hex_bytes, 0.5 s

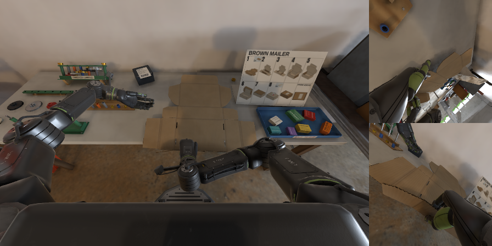R 0 578 244, 0 96 29, 1 -29 96, 0, tips 15 39 124, 21 51 126, 5 52 125, -13 50 121, -28 48 109. L -190 437 475, 97 -23 -8, -24 -95 -20, 0, tips 56 -104 74, 21 -106 124, 4 -107 125, -13 -107 121, -32 -102 104. Base. Head 0 55. Camera 1296, 0 82 57, 100 0 0

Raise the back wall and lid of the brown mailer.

8027F88407358007FFFEA8008008008008008008008008008008008008008008007FD805804800800800FE7800800800800800800800800800800800800800800800800800800800800
